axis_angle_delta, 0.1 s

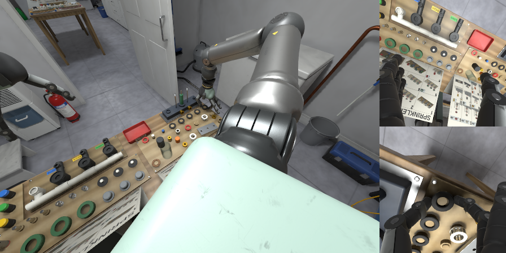R 356 -649 21, 0 0 -100, -98 -18 0, 35, tips 0 -27 145, 23 92 138, 0 25 146, -23 92 138. L 557 -68 363, 0 0 -100, 0 -100 0, 126, tips 0 76 145, 23 -74 147, 0 -74 147, -23 -74 147. Camera 95 -68 621, 33 -52 -79, -84 -54 0

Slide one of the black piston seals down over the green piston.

right position: 0.0 0.0 0.8; gripper: 2.0; thumb: 0.0 0.5 -0.1; index: 0.0 -0.3 0.2; middle: 0.0 -0.7 -0.1; ring: 0.0 -0.3 0.2
left position: 0.0 0.0 0.0; rotation: -0.76 -0.65 0.07 0.1
